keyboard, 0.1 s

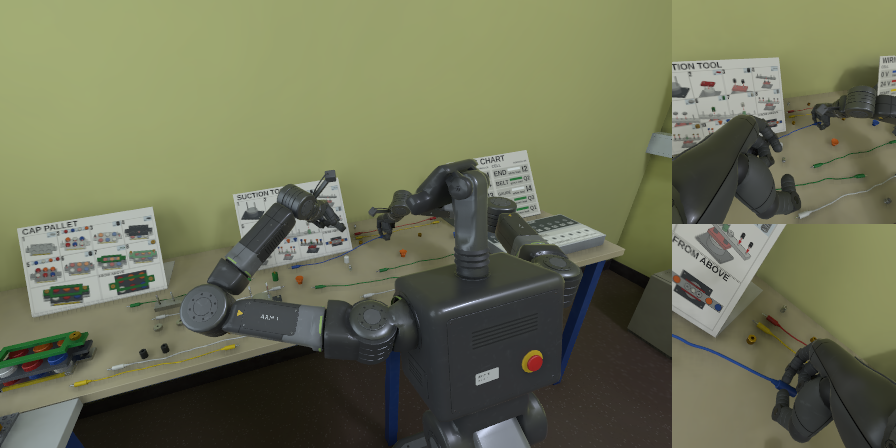R 148 668 1141, -4 100 -1, -28 0 96, 0, tips 17 35 106, 19 57 108, 6 43 65, -9 41 58, -21 41 52. L -12 447 858, 62 77 17, 27 0 -96, 19, tips 17 -23 106, 17 -71 107, 6 -44 74, -10 -40 66, -21 -39 60. Base. Camera 1496, -3 46 89, 100 6 0

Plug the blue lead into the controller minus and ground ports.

R> r24 k1 j2 x1 ring -1 1 -1 L> d2 f7 w5 x1
